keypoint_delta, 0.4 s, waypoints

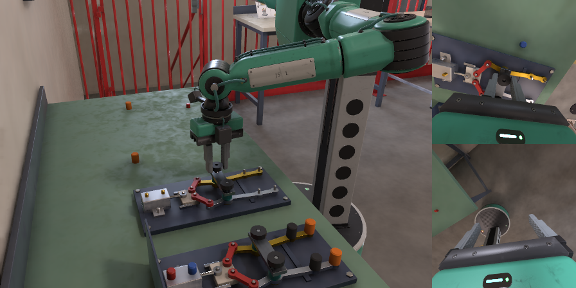R -87 253 1712, 1 100 0, 3 0 100, 110. L 0 468 779, 0 100 0, 91 0 41, 29. Base. Camera 1397, 0 47 88, 100 0 0

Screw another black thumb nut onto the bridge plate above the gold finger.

R500500500500500500500500500 L500501500473500471527500531
